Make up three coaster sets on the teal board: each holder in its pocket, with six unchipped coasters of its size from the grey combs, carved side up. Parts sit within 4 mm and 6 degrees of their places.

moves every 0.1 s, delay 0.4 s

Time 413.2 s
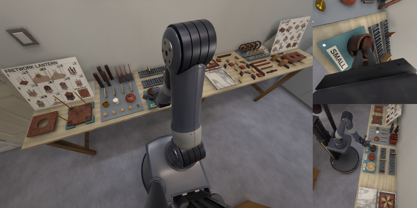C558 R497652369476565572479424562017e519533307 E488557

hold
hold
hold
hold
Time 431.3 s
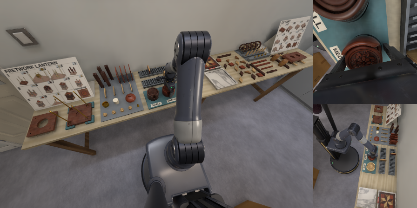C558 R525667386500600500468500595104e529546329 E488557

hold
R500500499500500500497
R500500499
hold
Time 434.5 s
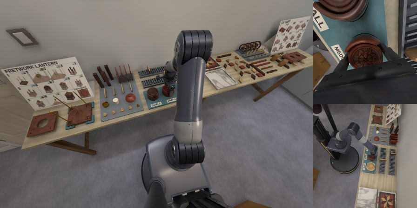C558 R525665386500600500469500595089e529545328 E488557

hold
R501499499500500500496
hold
hold
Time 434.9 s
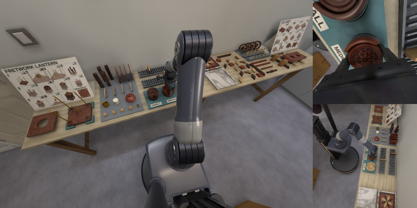C558 R525665386500600500469500595082e529545328 E488557

R500500500
R500500500500500501496
hold
hold
R500500499501500500530
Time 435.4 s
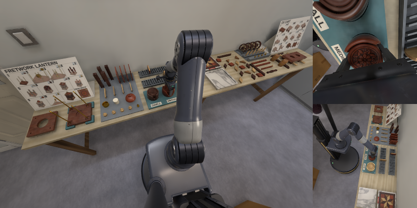C558 R525665386500600500469500595080e529545328 E488557

hold
R501499499500500500500
R501500499
hold
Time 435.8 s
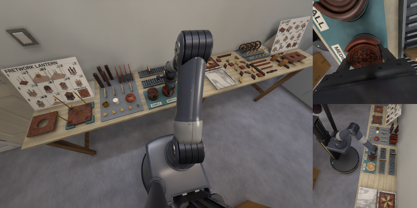C558 R525665386500600501469499595083e529545328 E488557

hold
hold
hold
R500489500
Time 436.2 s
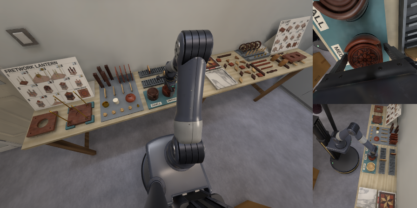C558 R525665386500600500469500595110e529545328 E488557

R500477500
R501467499
R501463498
R502462494
R504464488
R506465482
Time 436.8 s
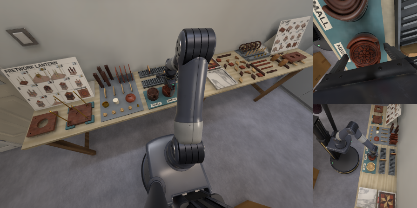C558 R525659386500600500469500595110e529543325 E488557

R507466479
R508466478
R507467479
R505474483
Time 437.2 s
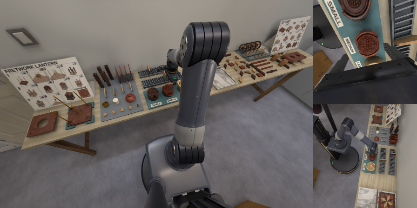C558 R527641381500600501469499595110e531534312 E488557

R504482488
R503491494
R501497498
hold
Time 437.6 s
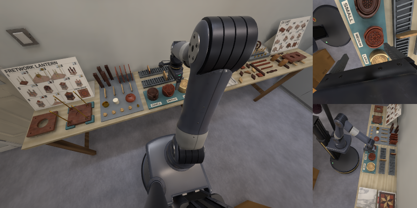C557 R530627373500600501469499595110e532528298 E488557

hold
hold
hold
hold
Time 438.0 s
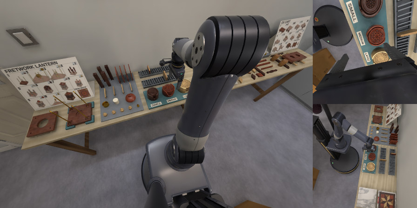C558 R530625371500600501469499595110e532527296 E488557

hold
hold
hold
hold
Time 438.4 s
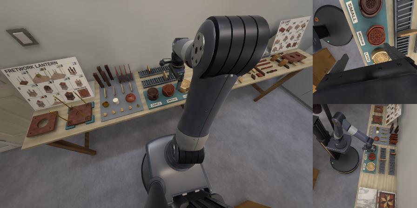C558 R530625371500600500469500595110e532527296 E488557

hold
hold
hold
hold
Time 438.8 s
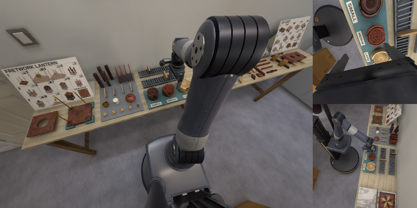C558 R530625371500600500469500595110e532527296 E488557

done
